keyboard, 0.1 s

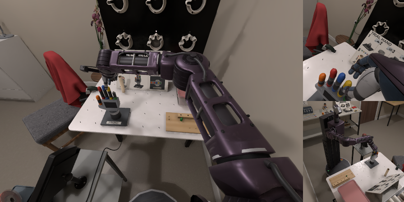R -218 347 444, -27 96 -4, -13 0 99, 27, tips 13 20 105, 21 59 106, 4 59 105, -9 36 48, -18 35 44. Base. Head -14 46. Camera 611, 0 72 70, 100 0 0

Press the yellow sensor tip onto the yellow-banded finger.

> a12 r3 q3 z5 ring 0 -1 3 little 1 -1 2
